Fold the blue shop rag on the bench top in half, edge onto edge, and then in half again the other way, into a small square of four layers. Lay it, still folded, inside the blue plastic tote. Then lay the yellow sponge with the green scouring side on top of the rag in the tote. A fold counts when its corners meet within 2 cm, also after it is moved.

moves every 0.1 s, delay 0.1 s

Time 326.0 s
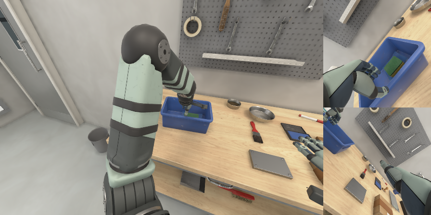C537 R603590295514594531539466585025t546587563i523621581m504628586r485623580e594544190 L537610383501600505474505404036t513485604i517436606m503436605r490436602e495518313

L499498497t500499500m500501500
hold
hold
hold
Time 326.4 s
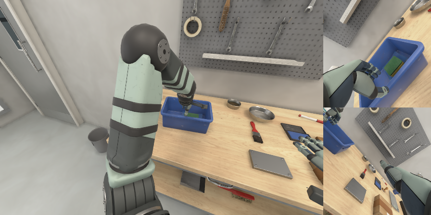C537 R603589295514594531539466585025t546587563i523621581m504628586r485623580e595544190 L537610383501600505474505404035t513485604i517438606m503437605r490437602e495518313

hold
L499511498
L499523497
L499525498
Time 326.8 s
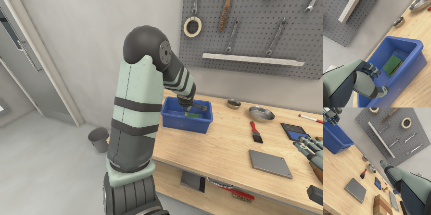C537 R603589295514594531539466585025t546587563i523621581m504628586r485623580e595544190 L537613383501600505474505404034t513484604i517438606m503437605r490437602e496519314

L499520499
L499511498
hold
L499499498
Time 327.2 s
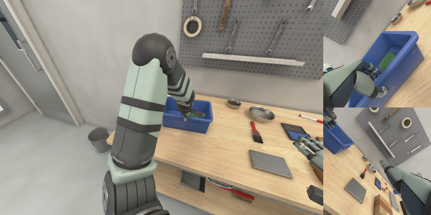C537 R603590295514594531539466585025t546587563i523621581m504628586r485623580e594544190 L537621382501600505474505404034t513484604i517438606m503437605r490437602e499522318

Lt500499500i500503500m500502500r500502500
Lt500496500i500507500m500505500r500505500
Lm500505500
Lt500496500i500507500m500505500r500505500
